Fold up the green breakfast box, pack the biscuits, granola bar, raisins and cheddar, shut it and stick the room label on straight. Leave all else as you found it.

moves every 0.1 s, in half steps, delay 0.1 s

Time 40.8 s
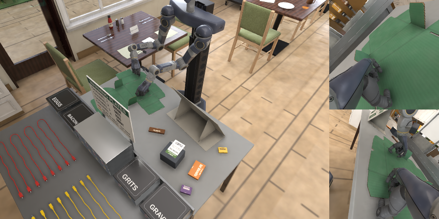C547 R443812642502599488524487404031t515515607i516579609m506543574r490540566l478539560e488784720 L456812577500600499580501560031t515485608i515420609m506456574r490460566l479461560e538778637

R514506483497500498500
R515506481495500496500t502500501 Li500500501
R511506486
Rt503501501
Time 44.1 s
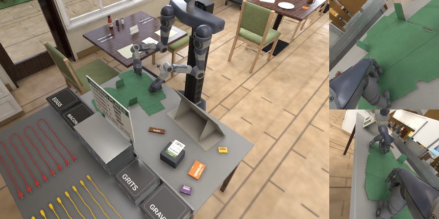C547 R448809639504597476520476405034t515512609i516579609m506543574r490540566l478539560e497787716 L482812587500600499585501553032t513486608i516422609m506456574r490460566l479461560e574789621

R511478486 Lt507507502
R511486486t504507498 Lt508507502i500498500
R512494489
Lt509506501
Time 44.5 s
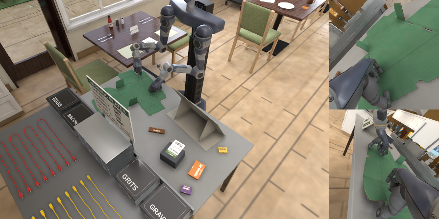C547 R448806638504597476520476405034t515512609i516579609m506543574r490540566l478539560e496786717 L482812587500600499585500553032t513486608i516421609m506456574r490460566l479461560e574789621

hold
R509498492t505507498 L500522503502498501500t510506501
R509494495
R511488493 Lt510505501
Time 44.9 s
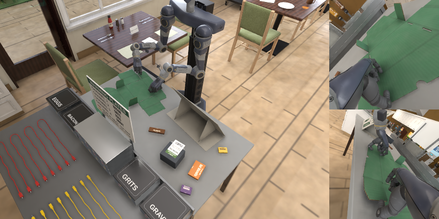C547 R448806638504597476520476405033t515513608i516579609m506543574r490540566l478539560e496786717 L482812587500600499585500553033t513487608i516421609m506456574r490460566l479461560e574789621

R514480488 Lt510505501i499498500
R517474482t505505499 Lt510504501
R517472478e484496508
R515478484t506504500 Lt511504501
